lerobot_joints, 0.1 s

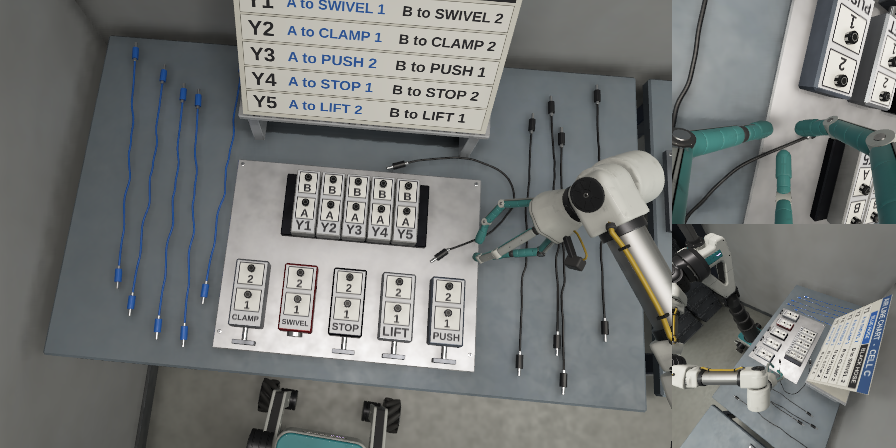R joints 66 51 -68 87 104 -88 -47, 556 -235 50, -23 45 -86, 23 89 40, 25, tips 0 -19 200, 16 9 200, -16 9 200. Torso joints 374. Base. Camera 304 -14 1083, 24 4 -97, 16 -99 -1
{"j1.pos": 66.3, "j2.pos": 50.7, "j3.pos": -68.1, "j4.pos": 86.9, "j5.pos": 104.4, "j6.pos": -88.0, "j7.pos": -47.1, "grip.pos": 14, "thumb_x.pos": 0.0, "thumb_y.pos": -18.7, "thumb_z.pos": 199.7, "index_x.pos": 16.5, "index_y.pos": 9.1, "index_z.pos": 199.9, "middle_x.pos": -16.5, "middle_y.pos": 9.0, "middle_z.pos": 199.9, "t1.pos": 374.1, "forward.pos": 0.0, "left.pos": 0.0, "turn_left.pos": 0.0}

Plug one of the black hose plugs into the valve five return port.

{"j1.pos": 67.4, "j2.pos": 44.0, "j3.pos": -67.8, "j4.pos": 75.0, "j5.pos": 110.1, "j6.pos": -95.4, "j7.pos": -48.5, "grip.pos": 14, "thumb_x.pos": 0.0, "thumb_y.pos": -18.8, "thumb_z.pos": 199.7, "index_x.pos": 15.7, "index_y.pos": 9.1, "index_z.pos": 199.8, "middle_x.pos": -15.7, "middle_y.pos": 9.0, "middle_z.pos": 199.8, "t1.pos": 374.1, "forward.pos": 0.1, "left.pos": 0.0, "turn_left.pos": 0.0}
